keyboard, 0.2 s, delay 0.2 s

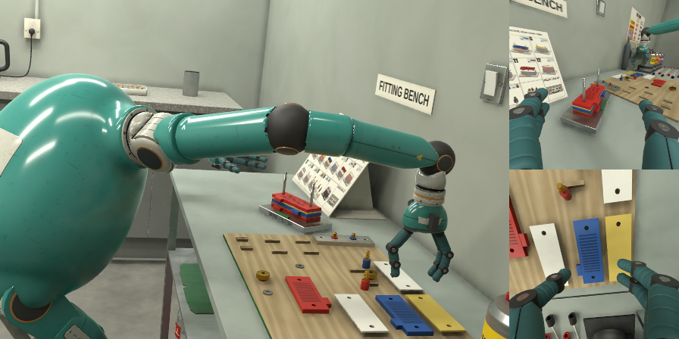R 379 470 1197, 0 100 0, 99 0 15, 66, tips 0 -42 146, 12 41 147, -12 41 147. L 32 454 1877, 84 9 -54, -54 0 -84, 126, tips 0 75 145, 12 -74 147, -12 -74 147. Base. Camera 583, 3 24 97, 99 -11 0

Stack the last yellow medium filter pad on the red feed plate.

R> x1 L> d2 w2 e1 B -3 -10 0.9
